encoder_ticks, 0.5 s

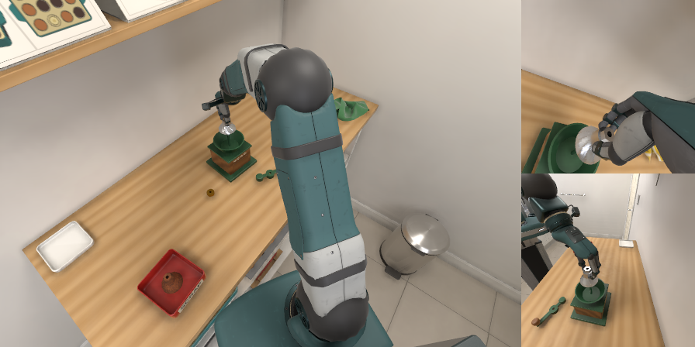R joints 1 32 93 18 0, 700 1 230, 1 0 -100, 100 -3 1, 21, tips 17 29 124, 24 63 125, 6 65 125. Torso joints 737. Camera 11 145 803, 58 -23 -78, -37 -93 0
2063,2413,3102,2252,2051,21,17,29,124,24,63,125,6,65,125,737

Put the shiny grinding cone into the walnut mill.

2063,2434,3112,2222,2051,6,19,53,115,22,50,121,6,53,120,737
